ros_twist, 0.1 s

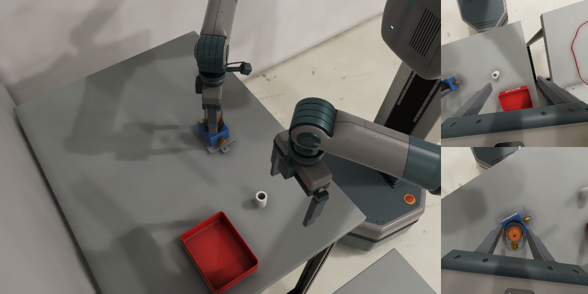R 711 -79 86, 0 0 -100, 49 87 0, 68. L 688 280 212, 0 0 -100, 0 100 0, 128. Camera 1019 608 1041, -24 -51 -82, -90 44 0

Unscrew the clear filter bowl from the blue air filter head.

right_twist: {linear: {x: -0.001, y: 0.004, z: -0.001}, angular: {x: 0.00, y: 0.00, z: -0.19}}
right_gripper: {position: 0.043}
left_twist: {linear: {x: 0.000, y: 0.000, z: 0.000}, angular: {x: 0.00, y: 0.00, z: 0.00}}
left_gripper: {position: 0.128}
